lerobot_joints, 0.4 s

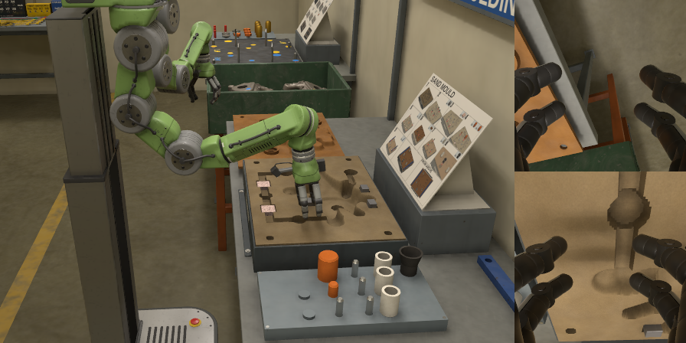R joints 6 -12 46 79 132 134 34, 499 -233 143, 14 1 -99, -1 100 1, 52, tips 19 -34 147, 18 34 146, -18 34 146, -18 -34 147. L joints 72 -24 77 60 62 -150 -29, 202 560 195, 0 0 -100, -95 32 0, 63, tips 18 39 147, 18 -39 147, -18 -39 147, -18 39 147. Torso joints 799. Base. Camera 262 -1553 891, 6 90 -43, 100 -7 0
{"right_j1.pos": 6.0, "right_j2.pos": -12.1, "right_j3.pos": 46.5, "right_j4.pos": 79.4, "right_j5.pos": 132.3, "right_j6.pos": 133.7, "right_j7.pos": 34.3, "right_grip.pos": 41, "right_thumb_x.pos": 18.5, "right_thumb_y.pos": -34.0, "right_thumb_z.pos": 146.9, "right_index_x.pos": 18.4, "right_index_y.pos": 34.0, "right_index_z.pos": 146.5, "right_middle_x.pos": -18.4, "right_middle_y.pos": 33.9, "right_middle_z.pos": 146.2, "right_ring_x.pos": -18.4, "right_ring_y.pos": -33.5, "right_ring_z.pos": 146.6, "left_j1.pos": 71.6, "left_j2.pos": -24.1, "left_j3.pos": 77.1, "left_j4.pos": 60.3, "left_j5.pos": 61.5, "left_j6.pos": -149.6, "left_j7.pos": -28.6, "left_grip.pos": 50, "left_thumb_x.pos": 18.4, "left_thumb_y.pos": 39.4, "left_thumb_z.pos": 146.6, "left_index_x.pos": 18.4, "left_index_y.pos": -39.3, "left_index_z.pos": 146.5, "left_middle_x.pos": -18.4, "left_middle_y.pos": -39.3, "left_middle_z.pos": 146.5, "left_ring_x.pos": -18.4, "left_ring_y.pos": 39.3, "left_ring_z.pos": 146.5, "t1.pos": 798.9, "forward.pos": 0.0, "left.pos": 0.0, "turn_left.pos": 0.0}

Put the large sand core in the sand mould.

{"right_j1.pos": 18.0, "right_j2.pos": -1.6, "right_j3.pos": 47.1, "right_j4.pos": 63.7, "right_j5.pos": 130.1, "right_j6.pos": 135.6, "right_j7.pos": 21.0, "right_grip.pos": 41, "right_thumb_x.pos": 18.5, "right_thumb_y.pos": -34.6, "right_thumb_z.pos": 146.2, "right_index_x.pos": 18.4, "right_index_y.pos": 34.2, "right_index_z.pos": 146.3, "right_middle_x.pos": -18.4, "right_middle_y.pos": 33.5, "right_middle_z.pos": 146.3, "right_ring_x.pos": -18.4, "right_ring_y.pos": -33.3, "right_ring_z.pos": 146.4, "left_j1.pos": 71.6, "left_j2.pos": -23.4, "left_j3.pos": 75.0, "left_j4.pos": 61.9, "left_j5.pos": 61.7, "left_j6.pos": -149.9, "left_j7.pos": -28.4, "left_grip.pos": 50, "left_thumb_x.pos": 18.4, "left_thumb_y.pos": 38.8, "left_thumb_z.pos": 146.6, "left_index_x.pos": 18.4, "left_index_y.pos": -39.6, "left_index_z.pos": 146.5, "left_middle_x.pos": -18.4, "left_middle_y.pos": -39.2, "left_middle_z.pos": 146.6, "left_ring_x.pos": -18.4, "left_ring_y.pos": 39.2, "left_ring_z.pos": 146.6, "t1.pos": 803.1, "forward.pos": 0.0, "left.pos": 0.1, "turn_left.pos": 0.0}
